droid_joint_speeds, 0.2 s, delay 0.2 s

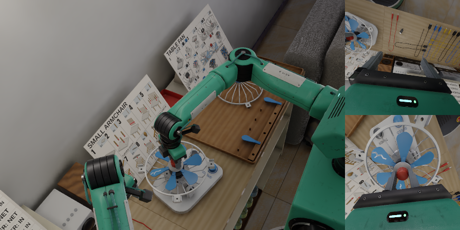R joints 92 15 -90 91 -88 91 -163, 573 21 210, -1 0 -100, -86 51 1, 33. L joints 107 56 -76 100 105 -115 49, 537 335 428, 0 0 -100, 0 100 0, 110. Torso joints 603. Base. Camera 140 598 1322, 37 -53 -76, -87 -47 -10

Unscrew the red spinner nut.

[0.00, 0.00, 0.00, 0.00, 0.00, 0.00, 0.00, 0.60, 0.00, 0.00, 0.00, 0.00, 0.00, 0.00, 0.00, 0.00, 0.000, 0.000, 0.000, 0.00]
